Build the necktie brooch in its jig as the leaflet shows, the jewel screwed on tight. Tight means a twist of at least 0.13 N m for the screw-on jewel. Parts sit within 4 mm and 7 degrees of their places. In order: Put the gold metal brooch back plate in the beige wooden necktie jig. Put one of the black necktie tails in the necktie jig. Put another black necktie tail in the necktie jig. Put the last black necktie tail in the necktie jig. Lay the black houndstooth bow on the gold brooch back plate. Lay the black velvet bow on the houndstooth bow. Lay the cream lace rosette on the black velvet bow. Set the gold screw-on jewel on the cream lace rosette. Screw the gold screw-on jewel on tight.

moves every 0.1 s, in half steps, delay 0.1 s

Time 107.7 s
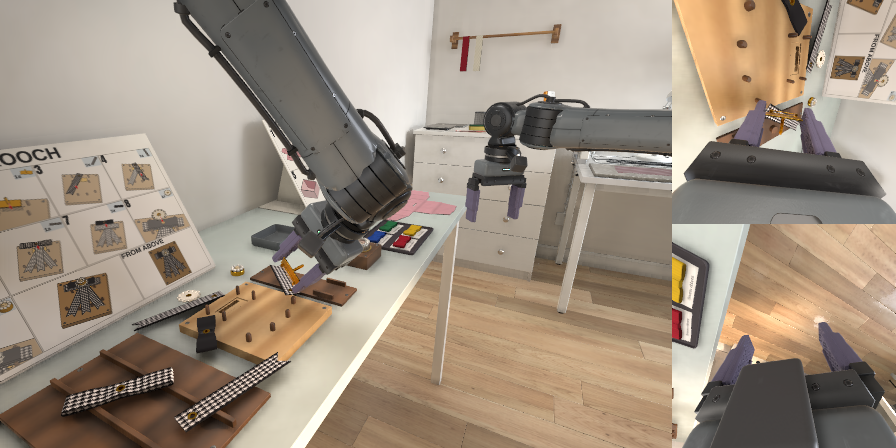C520 R593573452500600500599500517094e653518384 L484572386439573532441432543049e475469327

L486502487521478491500
L486500487521478491500
L487502490522476490500
L486502492522476490500
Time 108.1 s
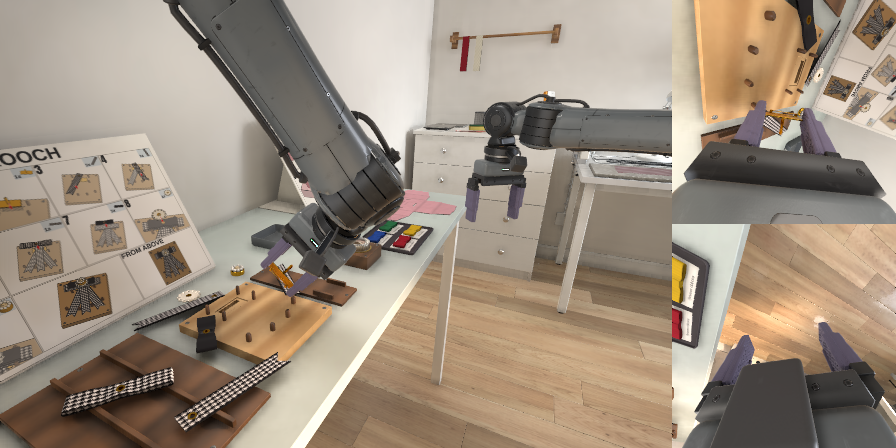C520 R593573452500600500599500517094e653518384 L481573384438571533431431520049e475468326

L486502492521476491500
L487502490521476491500
L489502491522476490500
L489502491522476490500
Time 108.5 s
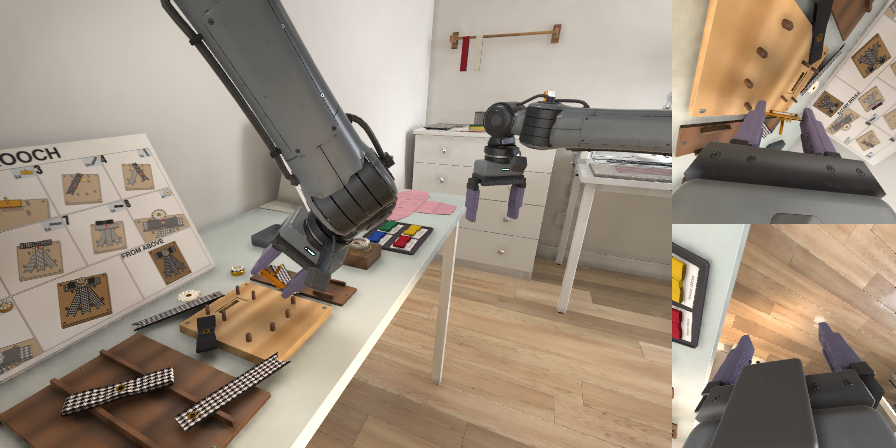C520 R593573452500600500599500517094e653518384 L478573382437571533424435495049e475467324

L489502491522476490500
L488502493522478490500
L489502491522478490500
L489502491522476490500
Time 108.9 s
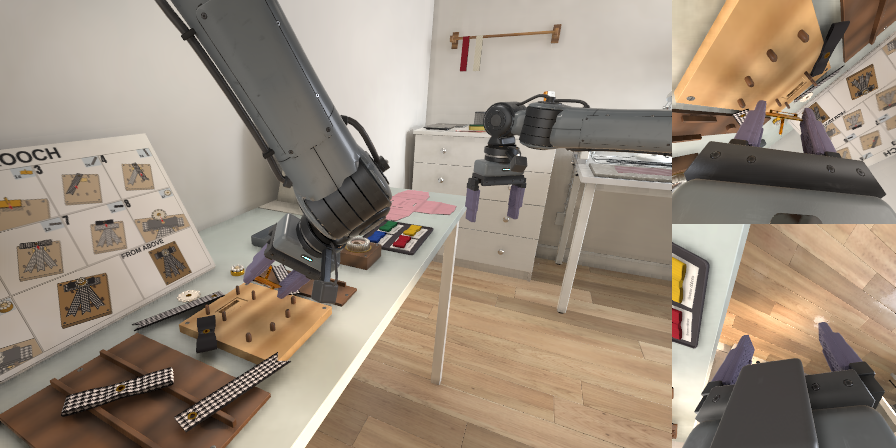C520 R593573452500600500599500517094e653518384 L475574380437570534422446468049e475466323

L491502492521476491500
L491502495521478491500
L494502494522478490500
L492502493522476490500
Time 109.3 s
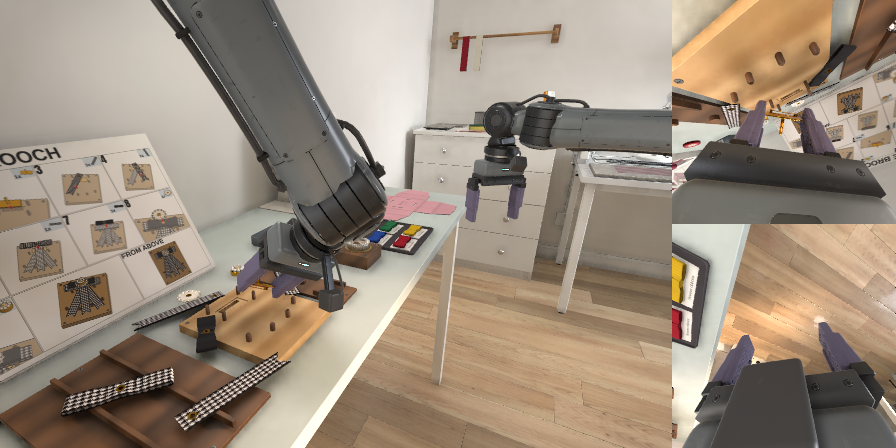C520 R593573452500600500599500517094e653518384 L473574378436569534426459446049e475467322

L491502495524476491500
L491504495524478491500
L494504494522478490500
L496504495522478490500
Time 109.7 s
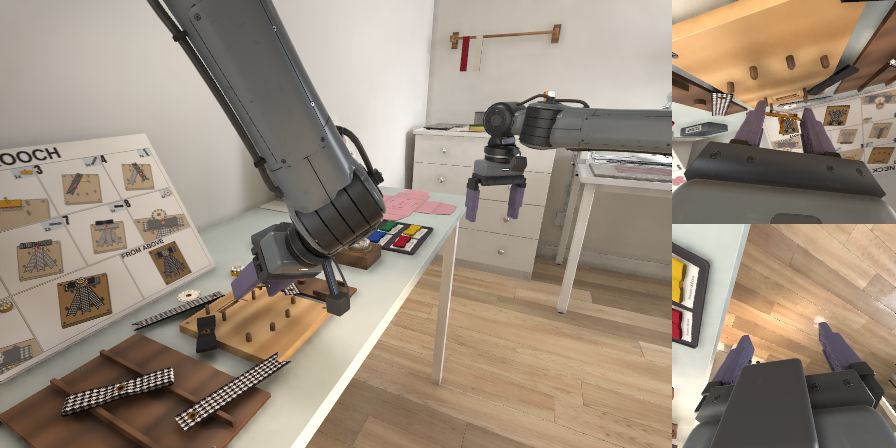C520 R593573452500600500599500517094e653518384 L471575377435568535434473430049e475467321

L498506496523478492500
L499510497523478492500
L500514500522480494500
L497516501519482495500
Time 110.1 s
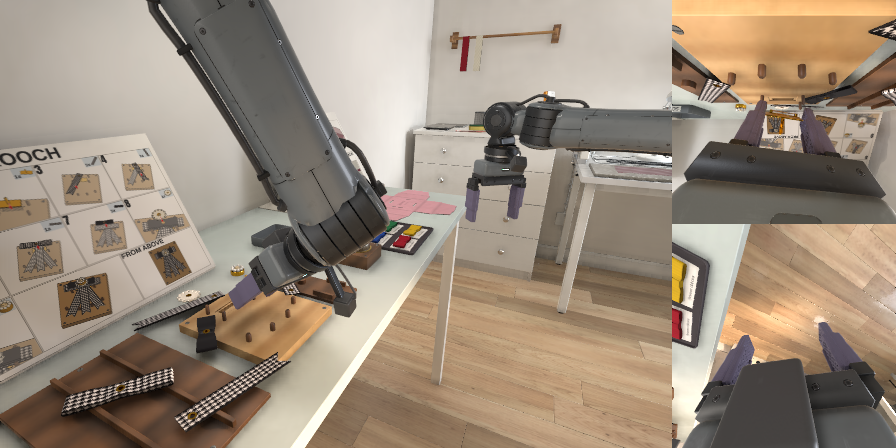C520 R593573452500600500599500517094e653518384 L471577377434566536446490417049e477472320

L498514499514488496500
L500510500508494498500
L500506500
hold
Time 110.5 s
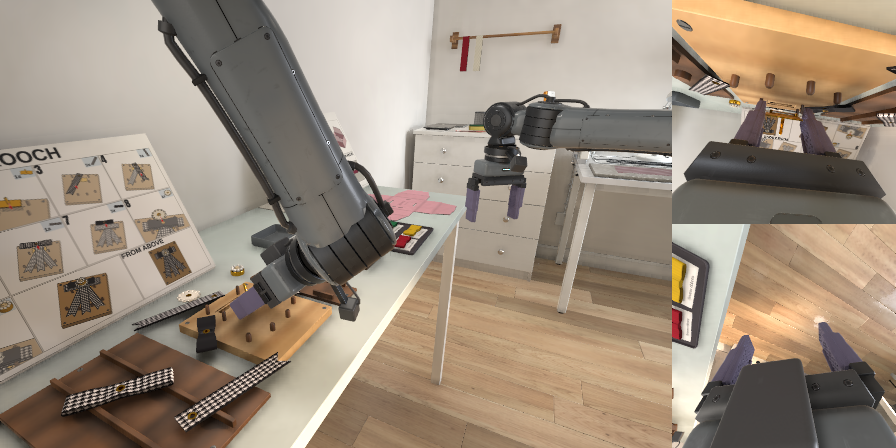C520 R593573452500600500599500517094e653518384 L471579377433564536452500412049e479475319

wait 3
L503500499
L503502499
L502504501
L500504500
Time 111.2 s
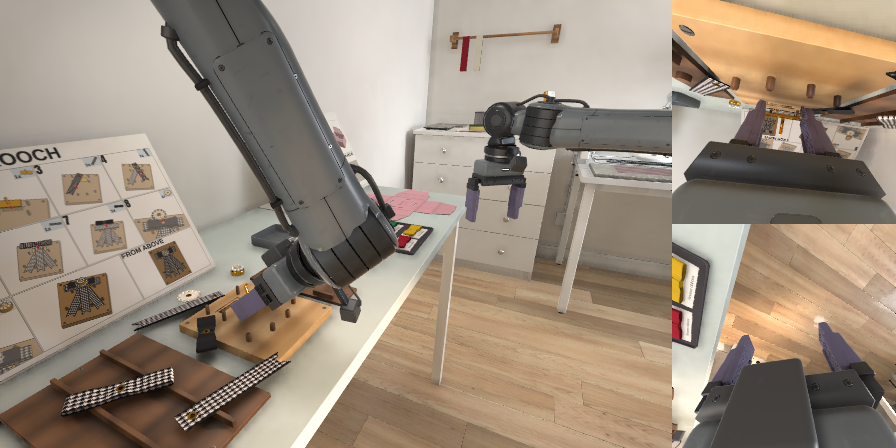C520 R593573452500600500599500517094e653518384 L471580376433564536452499412049e479476319

L500504500
L500506500
L499506502
L499504502
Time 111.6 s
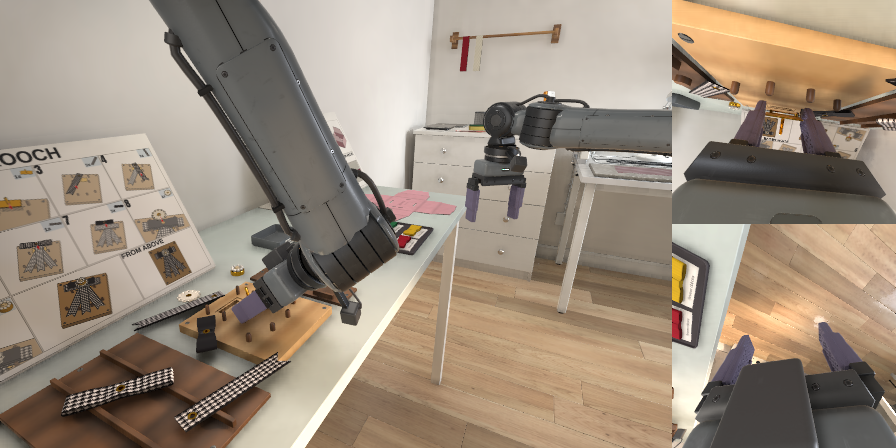C520 R593573452500600500599500517094e653518384 L471581377433564536452499412049e479476319

L498504499e499500506
L498504499
L497504501
hold
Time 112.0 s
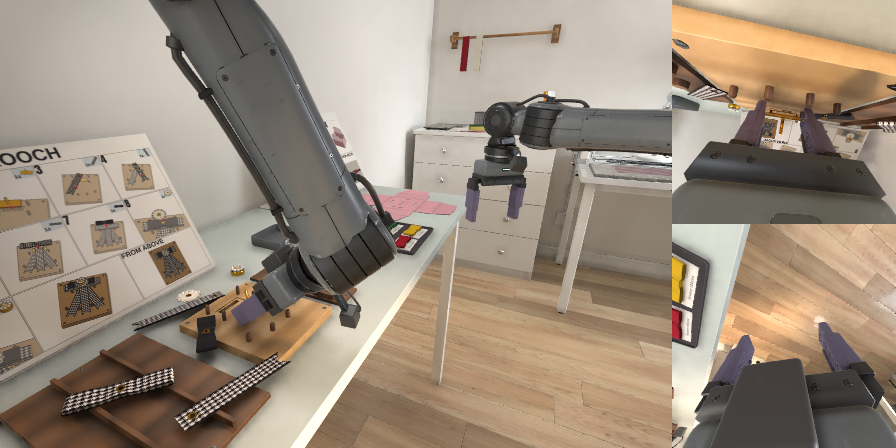C520 R593573452500600500599500517094e653518384 L471582377433564536452500412049e479477320

L500502500
L500500500
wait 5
L500500500500500500515
L500500500500500500513
hold
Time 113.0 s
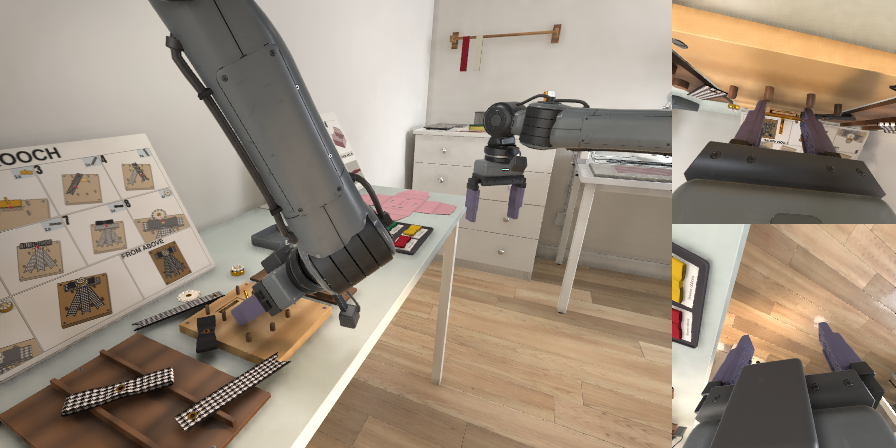C520 R593573452500600500599500517094e653518384 L471582377433564536452500412051e479477320

hold
hold
hold
hold
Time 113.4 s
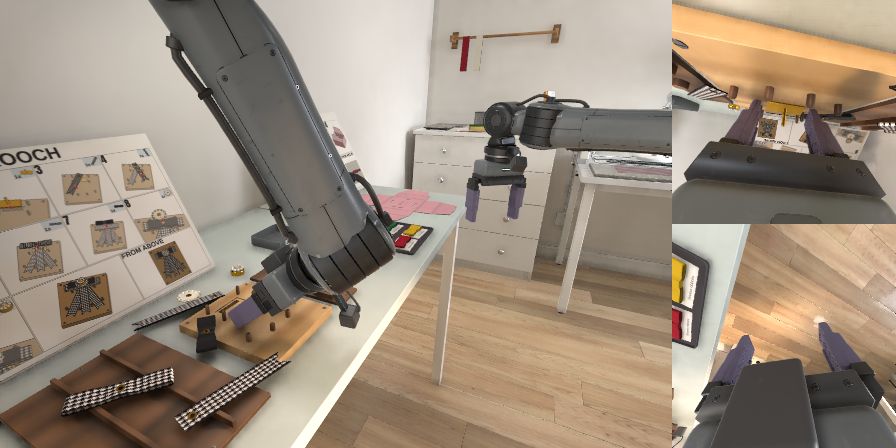C520 R593573452500600500599500517094e653518384 L471582377433564536452500412062e479477320

hold
L503500499499500495500
L503500499494500490500
L503500499491500483500
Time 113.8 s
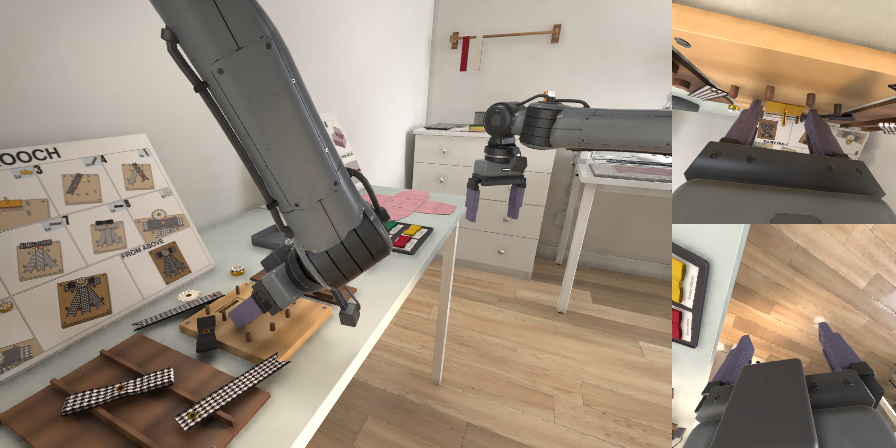C520 R593573452500600500599500517094e653518384 L471582377435568535452500412062e478474320

L504498500489498475496
L504498500485498470500
L503498499483500469500
L504500498484500468500
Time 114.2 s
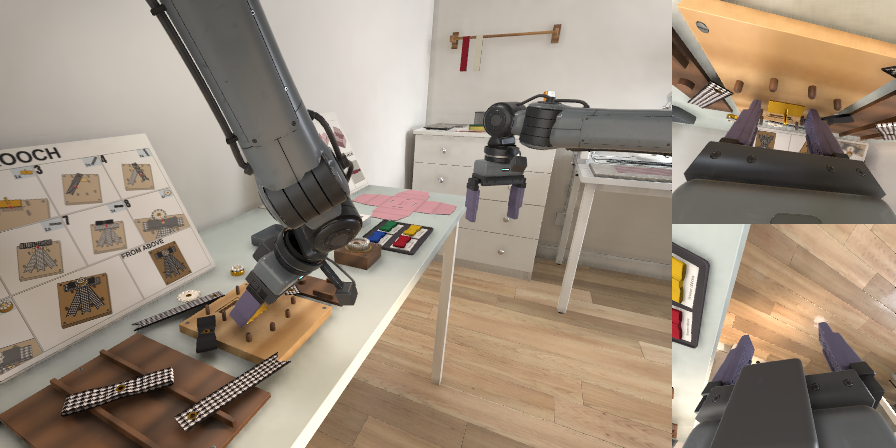C520 R593573452500600500599500517094e653518384 L472582377450582527452500412058e473460323

L503502495482498467496
L502504497483498469500
L500504500485498475496
L500504500489498482500
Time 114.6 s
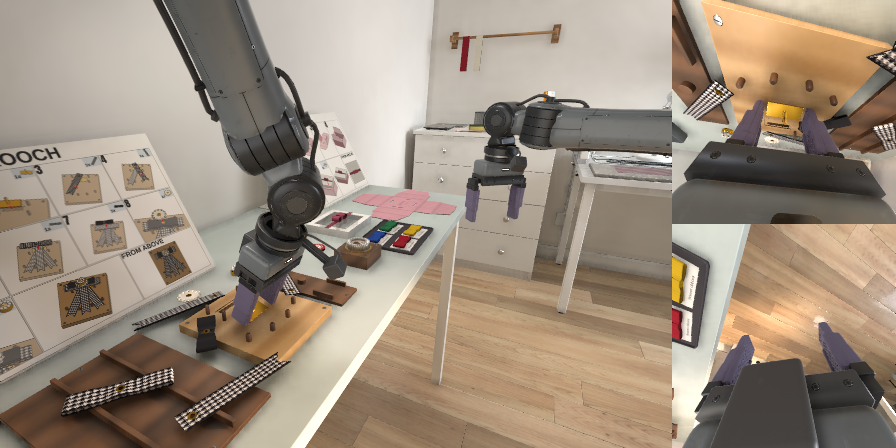C520 R593573452500600500599500517094e653518384 L472583376468593516453500412050e471454325

L497502501494498490496
L498502499497500494500
L500502500499500497496
L500500500500500500500
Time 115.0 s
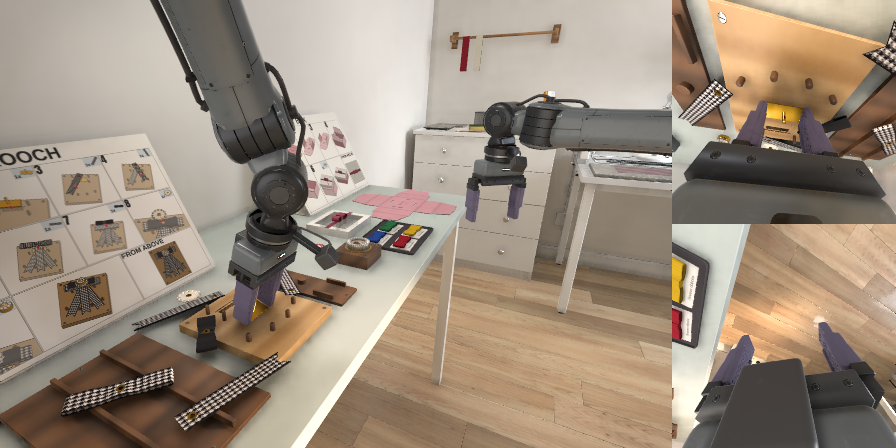C520 R593573452500600500599500517094e653518384 L472583376473595514454500411042e471453326

L500500500500500500496
hold
L500500500500500500496
hold
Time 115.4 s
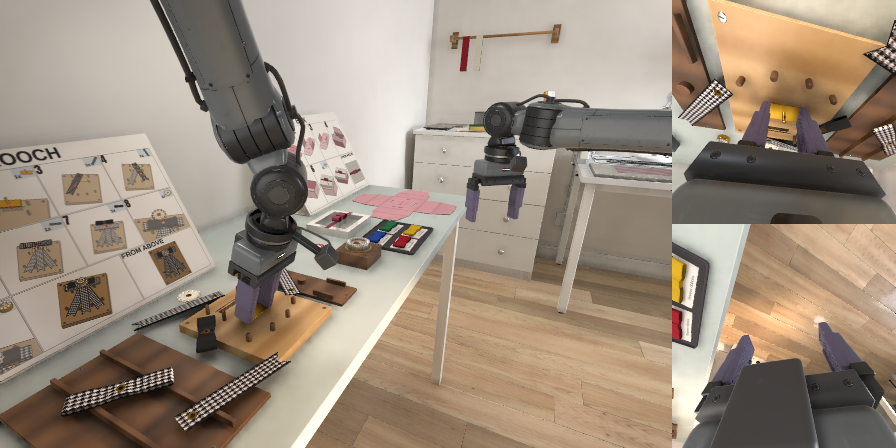C520 R593573452500600500599500517094e653518384 L472583376473595514454500411034e471453326

L500500500500500500496
hold
L500500500500500500496
hold
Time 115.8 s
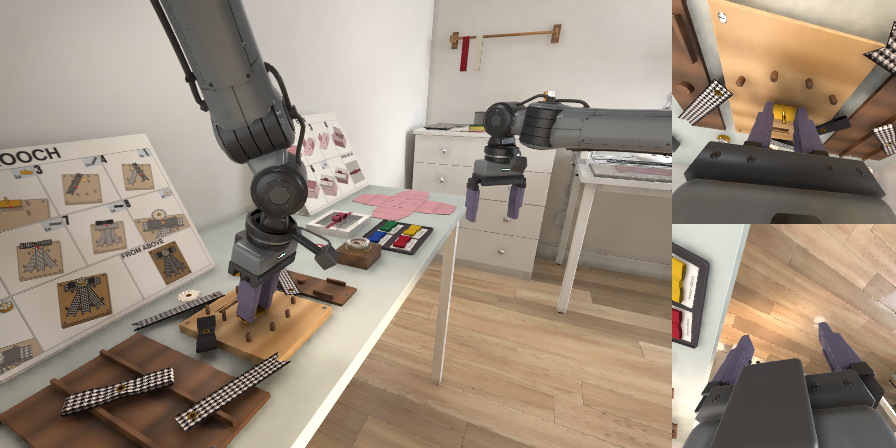C520 R593573452500600500599500517094e653518384 L472583376473595514454500411026e471453326

L500500500500500500496
hold
L500500500500500500496
hold
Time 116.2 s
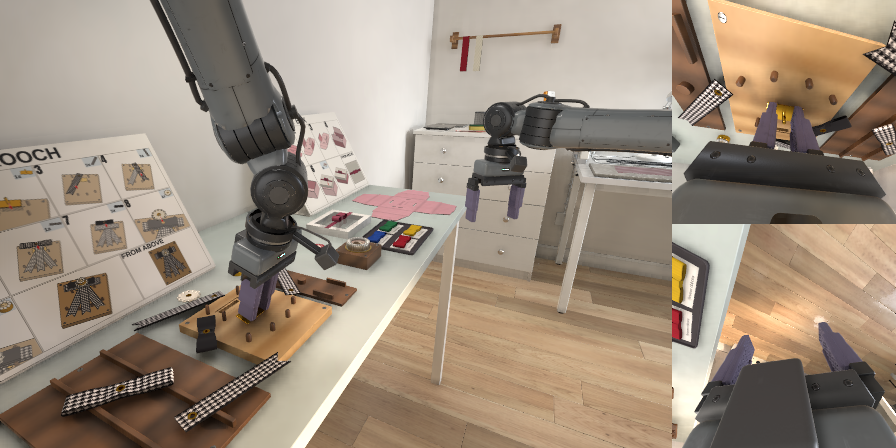C520 R593573452500600500599500517094e653518384 L472583376473595514454500411018e471453326

L500500500500500500496
hold
L500500500500500500496
hold
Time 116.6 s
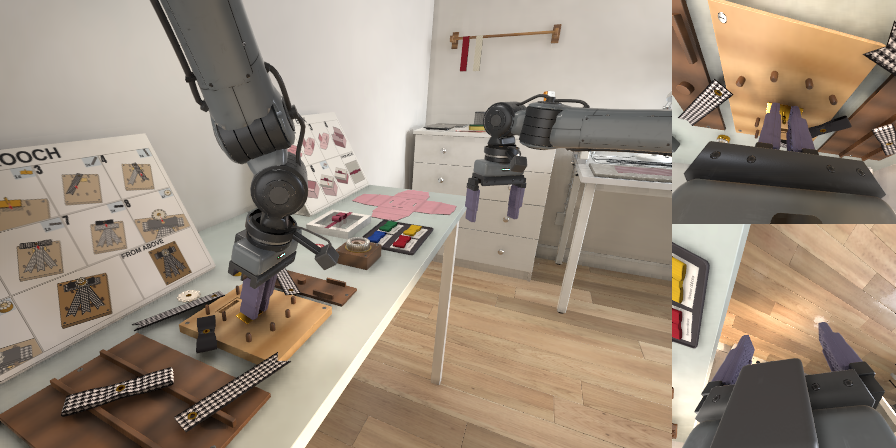C520 R593573452500600500599500517094e653518384 L472583376473595514454500411010e471453326

L500500500500500500497
hold
L500500500500500500497
hold
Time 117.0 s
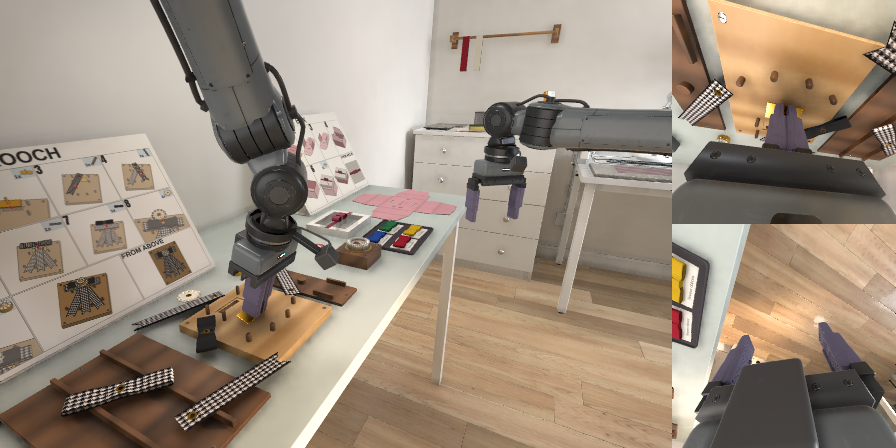C520 R593573452500600500599500517094e653518384 L472583376473595514454500411003e471453326

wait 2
L500500500499500497500
L500498500497500494506
L500496500494502490500
L496494502492502486500
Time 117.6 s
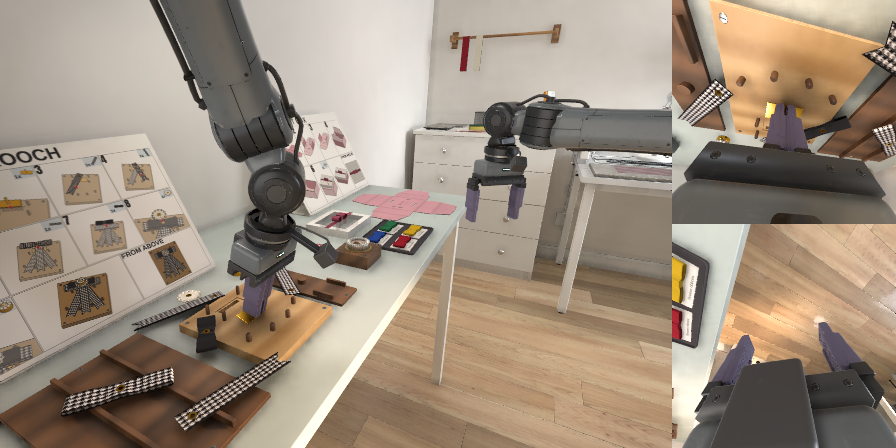C520 R593573452500600500599500517094e653518384 L472583376476596512454500411003e471453326

L491494504491500483500
L488496505491500483500
L485498510491500483500
L480498514492502486500
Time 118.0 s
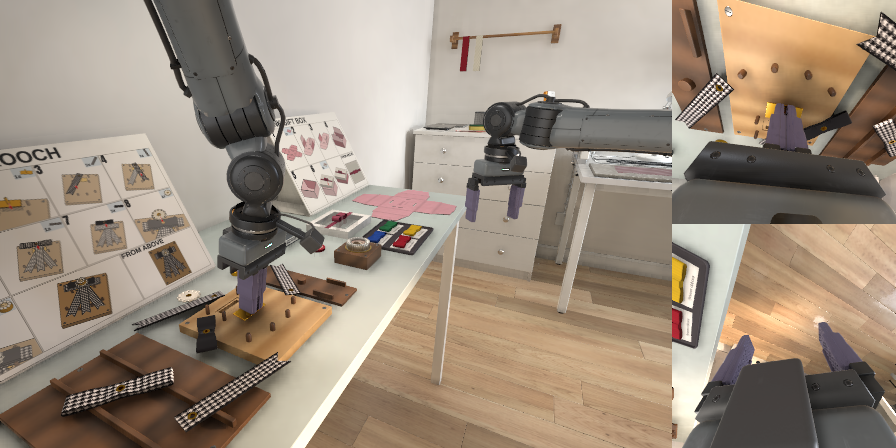C520 R593573452500600500599500517094e653518384 L470582377488599506453500412003e471453327

L477498516493502489500
L475500515494500490500
L476502514495500493500
L480502511497500494500
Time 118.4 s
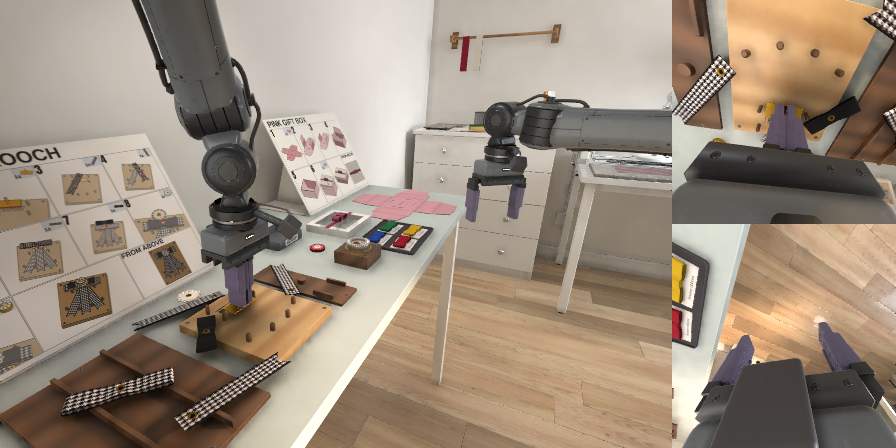C520 R593573452500600500599500517094e653518384 L465582380497600501453500412003e471458329

L486500508
L493498505498500499500
hold
hold
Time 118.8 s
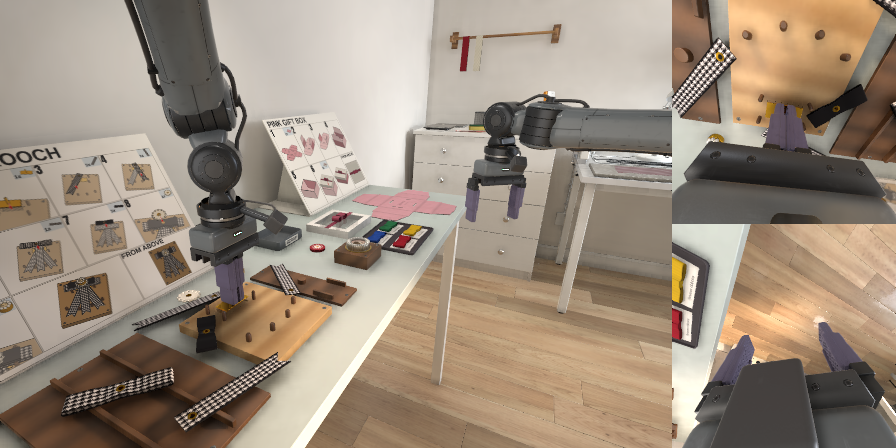C520 R593573452500600500599500517094e653518384 L462582382500600500453499412003e472460330

hold
L498500499
hold
L497502501
hold
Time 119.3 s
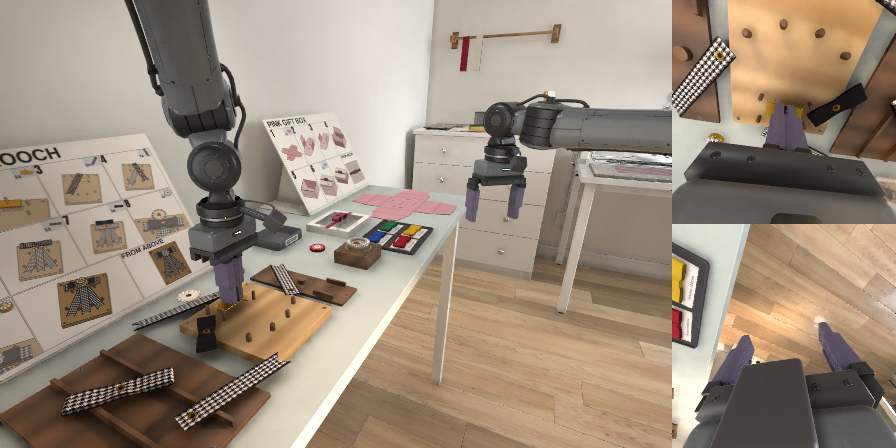C520 R593573452500600500599500517094e653518384 L462582382499600500453499412003e472460330

L500502500
L500504500
hold
L499504502
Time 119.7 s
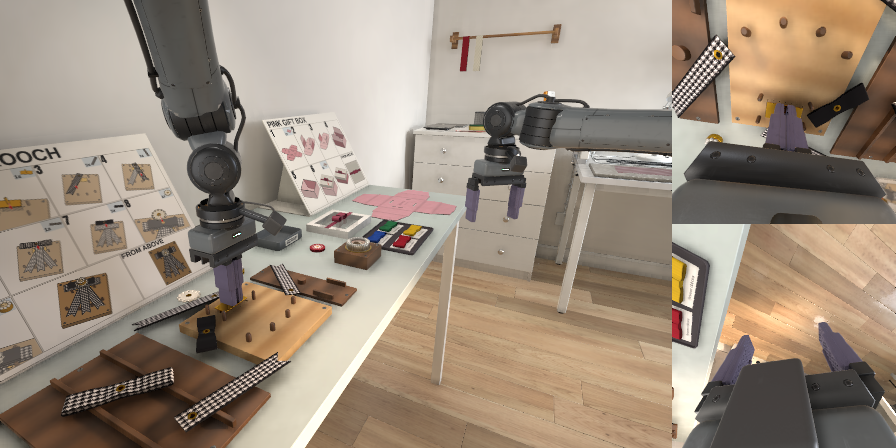C520 R593573452500600500599500517094e653518384 L462583382499600500453499412003e472461330

L499504502
L500504500
L498504499
L498506499
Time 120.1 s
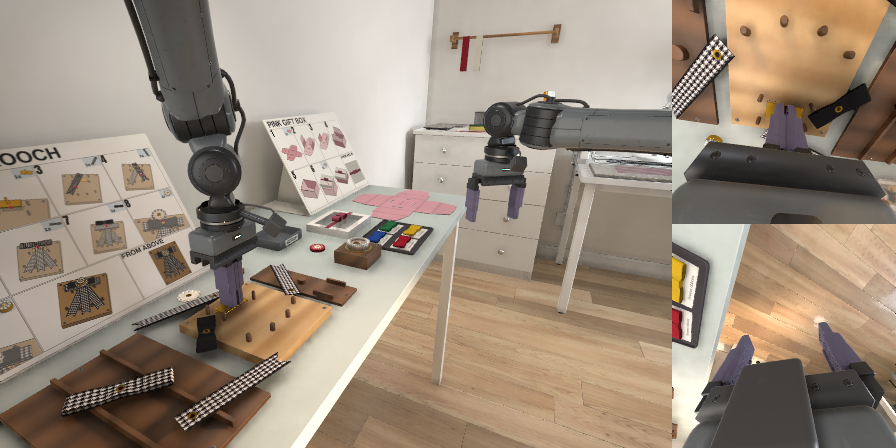C520 R593573452500600500599500517094e653518384 L462583382500600499453499412003e472462330

L500498500
hold
hold
hold
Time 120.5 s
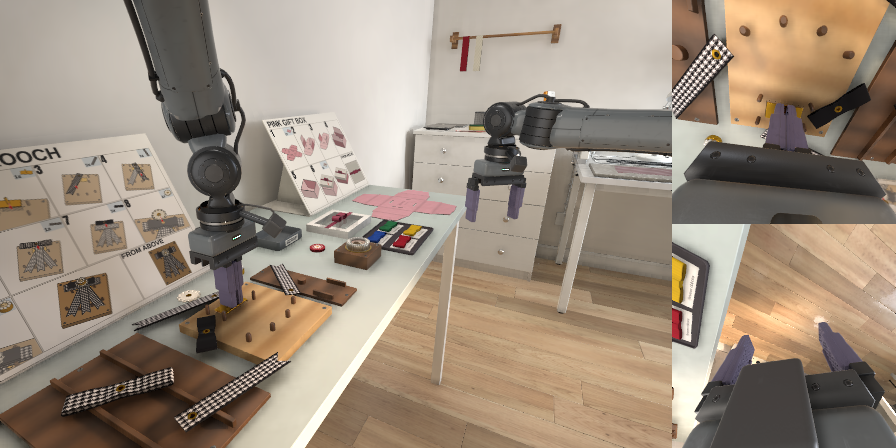C520 R593573452500600500599500517094e653518384 L462583382499600500453499412003e472462330

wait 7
L502500501
L502502501
hold
L500504500
hold
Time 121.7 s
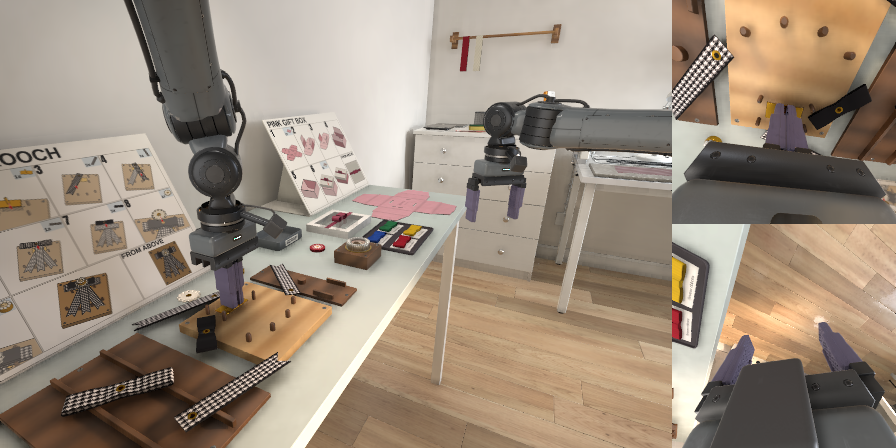C520 R593573452500600500599500517094e653518384 L462584382499600500453499412003e472462330

L500502500
hold
L500502500
hold
L500502500
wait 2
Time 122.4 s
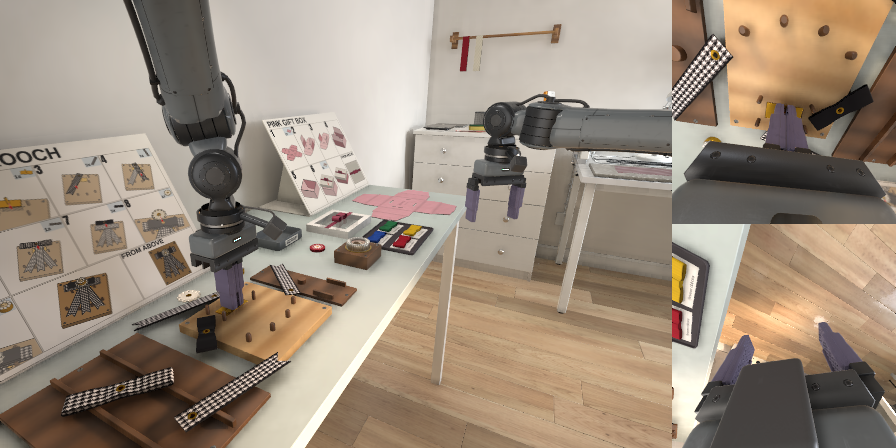C520 R593573452500600500599500517094e653518384 L462584382500600500453500412003e472463330

L500502500500500500514
hold
hold
hold
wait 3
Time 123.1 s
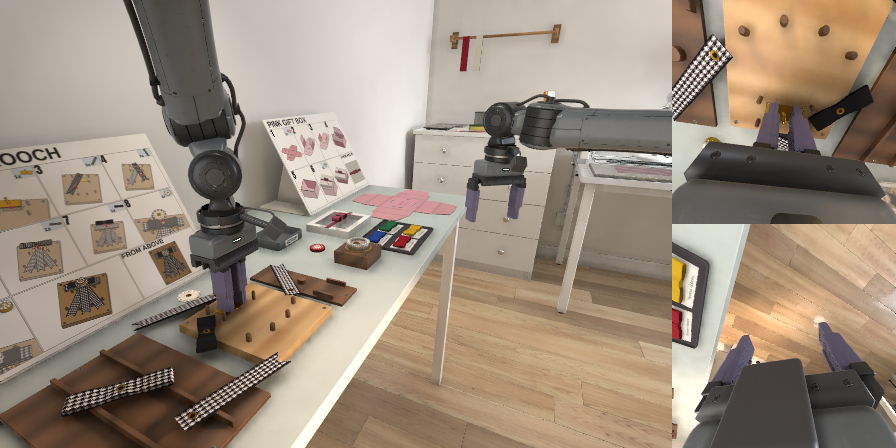C520 R593573452500600500599500517094e653518384 L462584382500600500453499412017e472463330

hold
L501488498
L503476499500504500508
L502466504500512500500
L505462507500518500512
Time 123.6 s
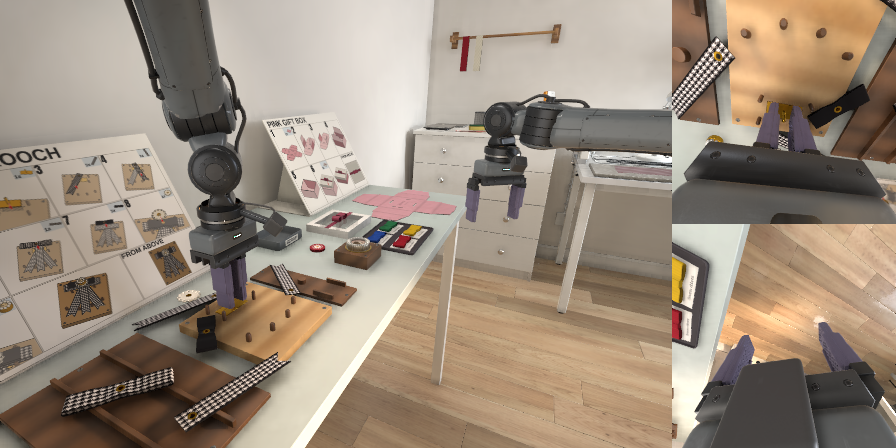C520 R593573452500600500599500517094e653518384 L462581382499600500451499413017e471459329

L515472522500524500500
L525488537500530500503
L533496547501534498500
L535498548500534500500
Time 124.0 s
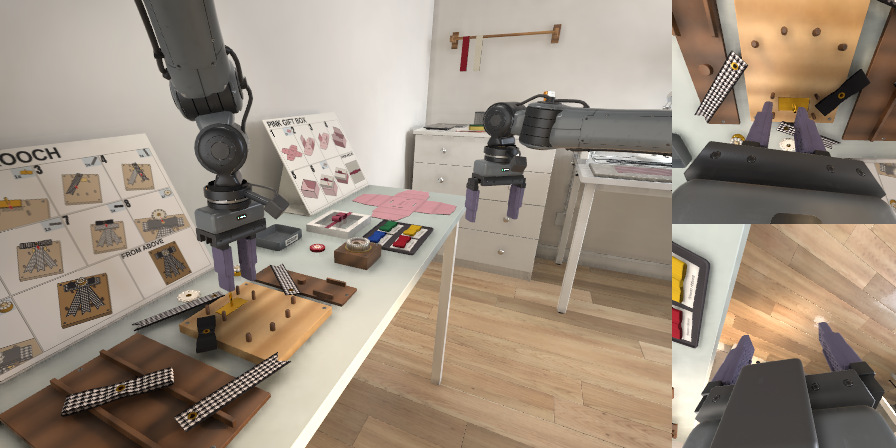C520 R593573452500600500599500517094e653518384 L466576388500600500434500425032e472460331

L533500547498532499500
L531502546498532499503
L529510545498532499500
L529520542497532498500
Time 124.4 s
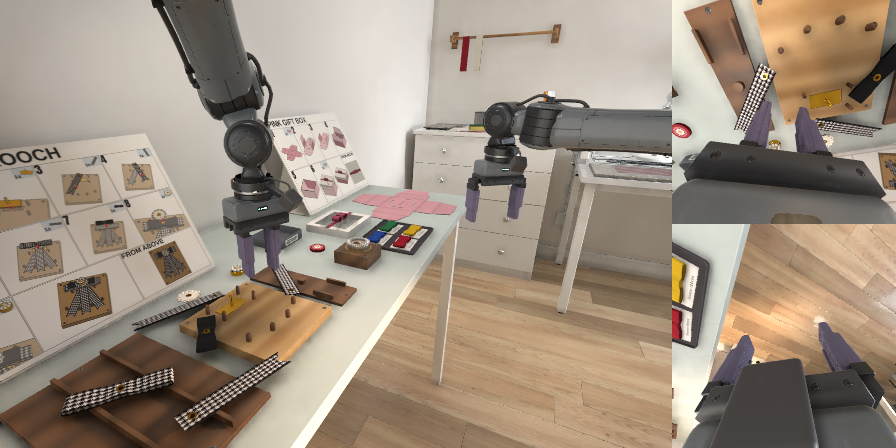C520 R593573452500600500599500517094e653518384 L474577399500600499416500446035e474469337

L526530538493528496500
L521532531492524498500
L515526522495518497500
L508518514497510498500
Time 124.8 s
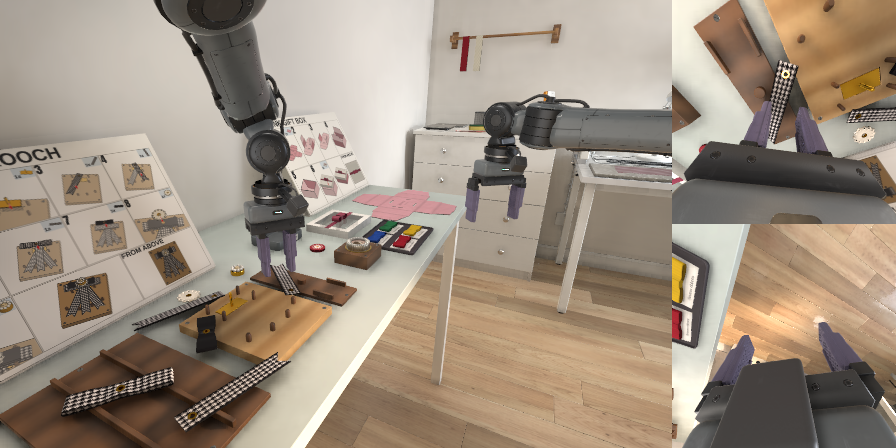C520 R593573452500600500599500517094e653518384 L479582406502600495408500462035e479478346

hold
L501502503
hold
hold
hold
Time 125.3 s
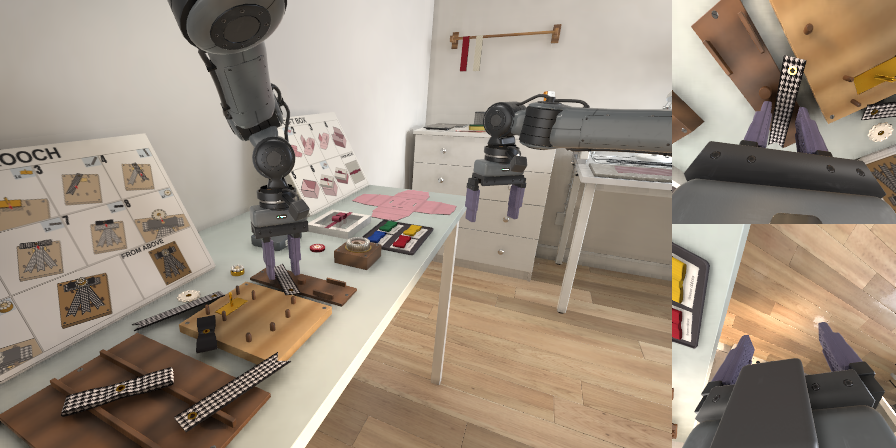C520 R593573452500600500599500517094e653518384 L480584407502600494407500464035e480479347

L497500501
L496502502500502500500
L498502503
L500502504
L499504502
